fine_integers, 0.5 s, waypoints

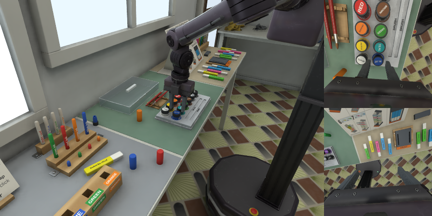R 406 -178 358, 0 0 -100, 11 -99 0, 110. L 309 432 68, 0 0 -100, -97 -23 0, 41. Base. Camera -118 1073 529, 53 -67 -52, -77 -64 4
40621,-17824,35762,31333,1724,15,11000,30940,43244,6834,-24584,19520,-43,4132,0,0,0

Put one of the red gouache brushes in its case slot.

40632,-17838,35753,31341,1723,26,11000,38876,39759,8657,-24633,19550,39,2432,0,-5,-6
